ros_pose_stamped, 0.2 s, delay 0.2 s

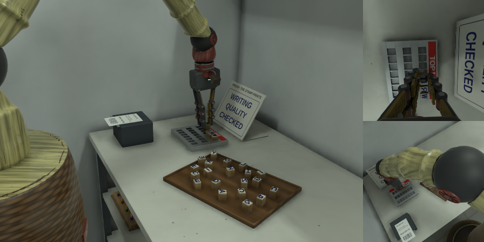R 559 477 65, 5 1 -100, 95 30 5, 19. Base. Camera 330 -682 531, 11 92 -37, 99 -13 0
pose: {position: {x: 0.5585, y: 0.4771, z: 0.0648}, orientation: {x: 0.592, y: 0.805, z: 0.020, w: 0.017}}
gripper: {position: 0.0190}
base: {forward: 0.0000, left: 0.0000, turn_left: 0.000}

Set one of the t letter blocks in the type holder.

pose: {position: {x: 0.5583, y: 0.4773, z: 0.0559}, orientation: {x: 0.593, y: 0.805, z: 0.021, w: 0.017}}
gripper: {position: 0.0092}
base: {forward: 0.0001, left: 0.0001, turn_left: 0.000}
